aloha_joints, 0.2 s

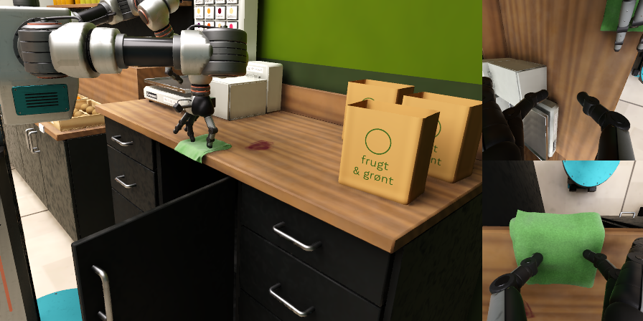R joints 91 33 -101 102 -91 79 143, 481 -118 900, -1 1 -100, -28 96 1, 64, tips 0 -41 145, 23 103 129, 0 40 147, -23 102 129. L joints 109 25 -92 111 -101 93 -84, 514 78 1083, 49 9 -87, -85 -16 -50, 46, tips 0 33 145, 23 -102 129, 0 -31 147, -23 -102 129. Torso joints 677. Base. Camera 6 -1209 1264, 47 82 -34, 87 -49 2
[1.905, 0.430, -1.604, 1.933, -1.770, 1.621, -1.468, 0.36, 0.000, 0.033, 0.145, 0.023, -0.102, 0.129, 0.000, -0.031, 0.147, -0.023, -0.102, 0.129, 1.589, 0.568, -1.770, 1.780, -1.586, 1.376, 2.494, 0.51, 0.000, -0.041, 0.145, 0.023, 0.103, 0.129, 0.000, 0.040, 0.147, -0.023, 0.102, 0.129, 0.677, 0.000, 0.000, 0.000]

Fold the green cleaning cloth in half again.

[1.904, 0.430, -1.604, 1.931, -1.770, 1.621, -1.469, 0.36, 0.000, 0.032, 0.145, 0.023, -0.102, 0.130, 0.000, -0.031, 0.147, -0.023, -0.102, 0.129, 1.584, 0.563, -1.771, 1.765, -1.588, 1.373, 2.484, 0.52, 0.000, -0.043, 0.145, 0.023, 0.104, 0.128, 0.000, 0.040, 0.146, -0.023, 0.103, 0.129, 0.677, 0.000, 0.000, 0.000]
